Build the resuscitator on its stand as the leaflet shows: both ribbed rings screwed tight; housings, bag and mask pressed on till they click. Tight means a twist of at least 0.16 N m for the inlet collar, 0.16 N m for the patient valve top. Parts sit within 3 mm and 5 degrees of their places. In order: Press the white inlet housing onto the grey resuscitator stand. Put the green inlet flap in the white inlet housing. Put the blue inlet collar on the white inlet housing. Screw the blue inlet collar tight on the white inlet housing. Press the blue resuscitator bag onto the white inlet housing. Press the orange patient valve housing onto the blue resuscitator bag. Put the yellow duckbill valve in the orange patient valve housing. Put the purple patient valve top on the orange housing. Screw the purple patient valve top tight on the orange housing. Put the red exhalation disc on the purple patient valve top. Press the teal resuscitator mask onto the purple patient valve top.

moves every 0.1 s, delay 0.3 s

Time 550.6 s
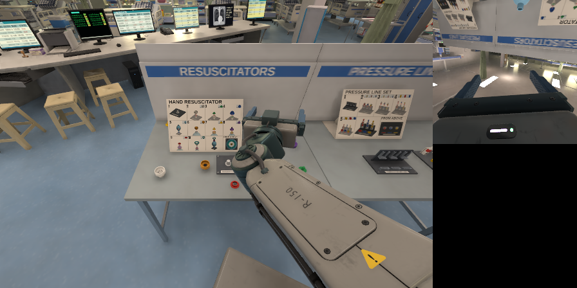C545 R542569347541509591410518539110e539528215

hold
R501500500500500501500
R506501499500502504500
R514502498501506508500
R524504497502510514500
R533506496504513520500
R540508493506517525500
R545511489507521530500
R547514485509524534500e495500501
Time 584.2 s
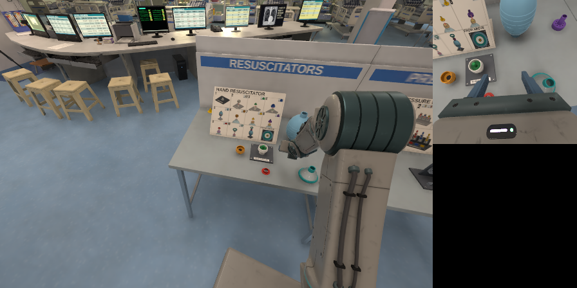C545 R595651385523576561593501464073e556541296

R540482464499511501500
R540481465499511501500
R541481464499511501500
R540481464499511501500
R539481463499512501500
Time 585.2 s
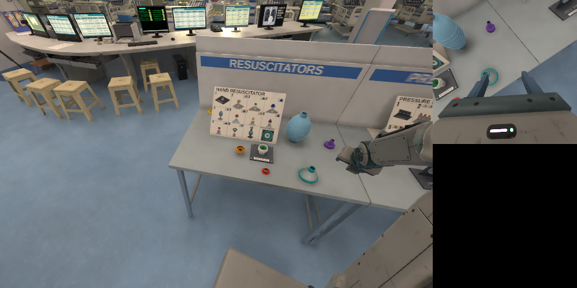C545 R635632349540579546573503432073e571530266

R523481454499511501500
R520481452499511501500
R516481450499511501500
R514481449499511502500
R512481448499511502500
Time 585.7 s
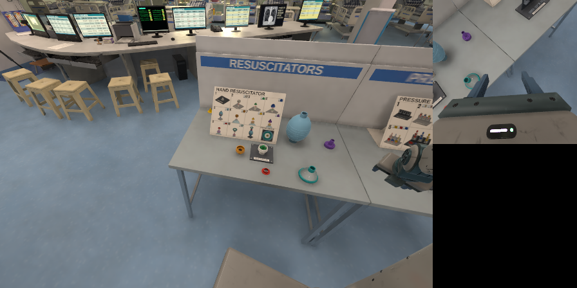C545 R648622326547581536558503418073e566526254

R511481447499512501500
R510482447498512501500
R510481447498511501500
R511481447499511501500
R511481447499511501500
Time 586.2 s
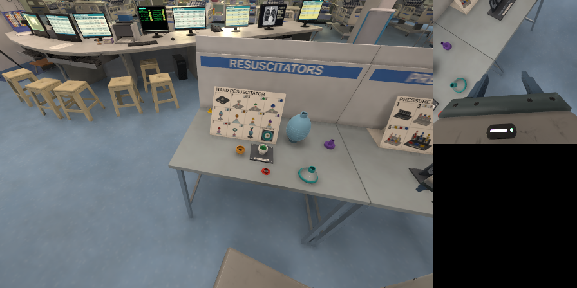C545 R655612299551582525540503408073e555524246

R511481447499511502500e488500498
R511481447499512502500
R511481447498512501500
R510481448498511501500
R510481448499511501500
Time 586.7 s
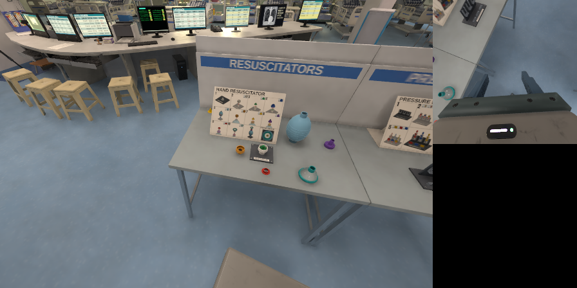C545 R660601271553584513520503402073e548524243

R510482448499511501500
R509483453499510501500
R508486460499509501500
R506489471499507501500
R504493481499504501500
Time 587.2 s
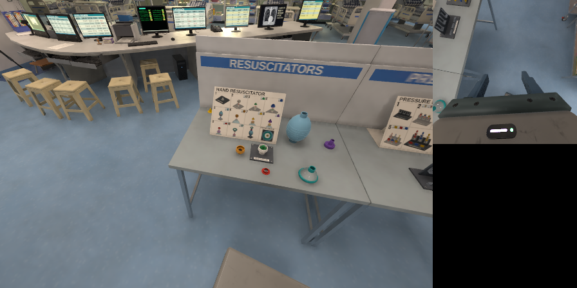C545 R665592244552585502501501400073e548524242

R502497490500502500500
R501499495500501500500
hold
hold
hold
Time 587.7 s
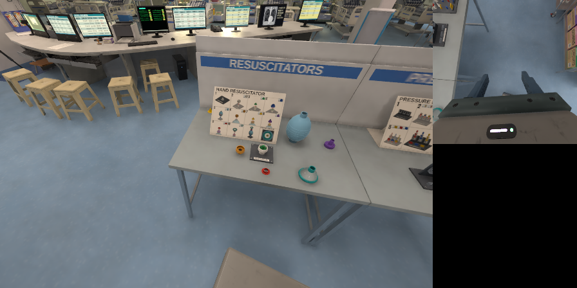C545 R667589235551586497494500400073e550524241

B498500503
B493500512
B486500525
R499499500 B478499537
B472499547
B466499554
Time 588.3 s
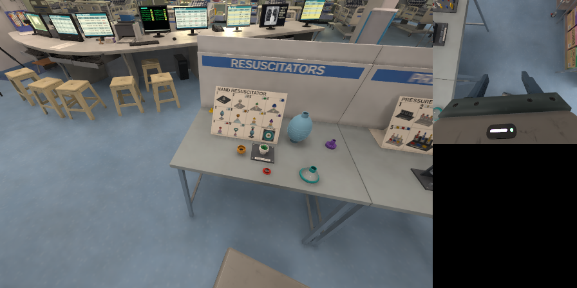C545 R667589235551586497494500400073e549524240

R500500500 B462498561
B459498570
B458498574
B458498574
B459498573
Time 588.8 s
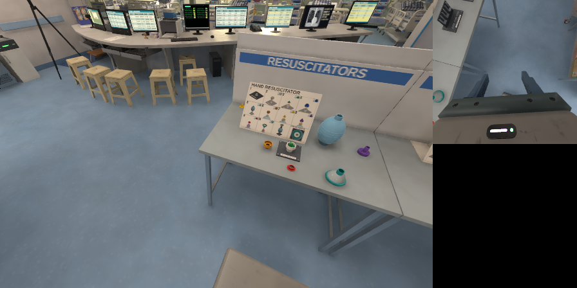C545 R667588235551586497494500400073e548524239

B462498569
B466498561
B472499552
B478499539
B485500526
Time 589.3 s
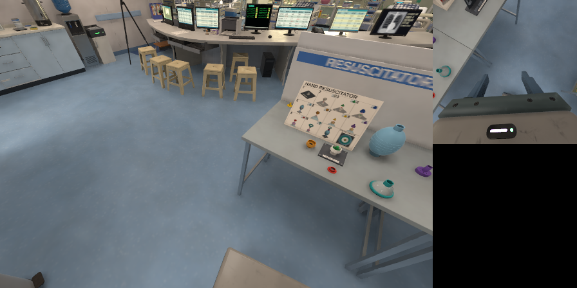C545 R667588235551586497494500400073e549524240

R501500500 B493500514
R501500499 B501500509
B508500516
R500500501 B515500532
R500500502 B521501548
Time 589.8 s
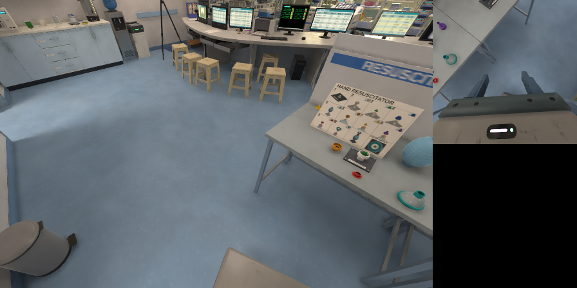C545 R667588235551586497494500400073e550524242

B527502561
B532502570
R500500501 B536503576
B538503581
B539504584
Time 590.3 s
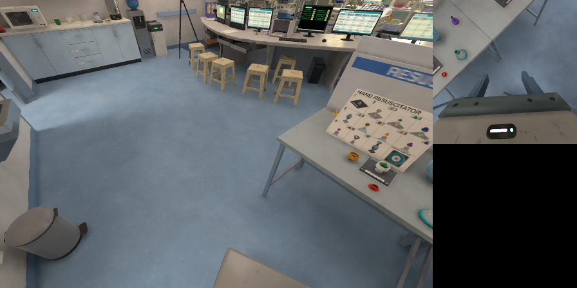C545 R667589235551586497494500400073e550524243

B539504582
B538504579
B535503571
B531503563
B526502552
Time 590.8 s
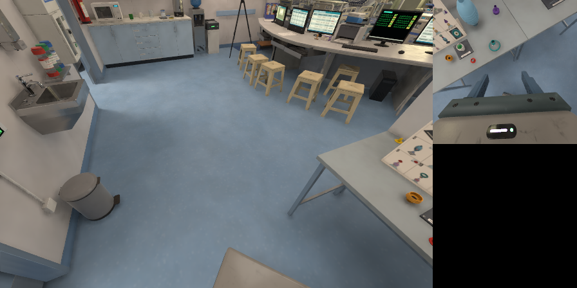C545 R667589235551586497494500400073e550524243

B521502540
B514502525
B507501512
R499500497 B505501502
B510501501
